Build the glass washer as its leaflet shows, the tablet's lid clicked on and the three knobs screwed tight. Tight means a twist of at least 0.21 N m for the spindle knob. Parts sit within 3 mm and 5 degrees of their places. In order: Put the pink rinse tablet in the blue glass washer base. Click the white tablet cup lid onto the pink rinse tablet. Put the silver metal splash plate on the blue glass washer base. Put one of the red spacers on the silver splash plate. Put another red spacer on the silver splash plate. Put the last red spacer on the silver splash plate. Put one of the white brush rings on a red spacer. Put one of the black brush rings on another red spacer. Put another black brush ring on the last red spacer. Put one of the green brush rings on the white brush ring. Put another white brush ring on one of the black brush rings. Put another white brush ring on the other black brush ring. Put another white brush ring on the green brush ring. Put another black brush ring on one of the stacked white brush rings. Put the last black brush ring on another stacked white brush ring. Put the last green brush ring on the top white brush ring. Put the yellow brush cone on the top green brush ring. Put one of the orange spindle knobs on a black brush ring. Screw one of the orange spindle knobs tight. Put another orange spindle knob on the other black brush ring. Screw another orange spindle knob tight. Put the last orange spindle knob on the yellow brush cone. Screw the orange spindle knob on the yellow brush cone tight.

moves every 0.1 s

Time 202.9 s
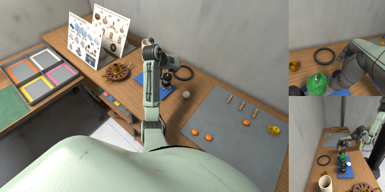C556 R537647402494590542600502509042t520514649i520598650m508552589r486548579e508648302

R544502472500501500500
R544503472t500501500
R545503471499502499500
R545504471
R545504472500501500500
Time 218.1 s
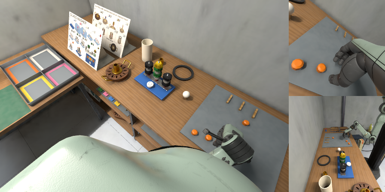C556 R594675303499600499572501569044t520525649i531587650m508588650r486548580e514667244

R492510507
R485520513t500502500i500498500m500498500
R485524512t500503500i500499500m500499500
R488523509t500508499i500496499m500497499r500500498
R494516505t500503500i500498500m500498500r501500500
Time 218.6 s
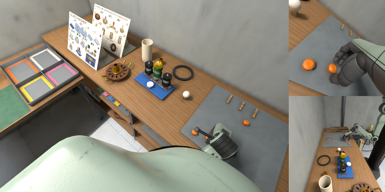C556 R588685308499600498573502569039t520528649i530586650m508586650r486548579e507668240

R499507502t500504500i500496500m500496500r500500501
R500502500t500503500i500497500m500496500r500500501
Ri500496500m500496500
R500500500t500504500i500496500m500496500
Ri500496500m500496500
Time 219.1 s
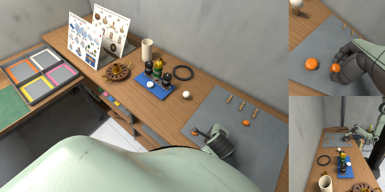C556 R588687309499600499573501569028t520533648i531580650m508581650r487548580e506668239

Rt500503500i500496500m500496500
Rt500498500i500501500m500496500
R500498500t500504499i500498500m500499500
R499486501500499500500t501512497i499495499m500496498r500500497
R496473504500498500500t501515496i499494498r500500496
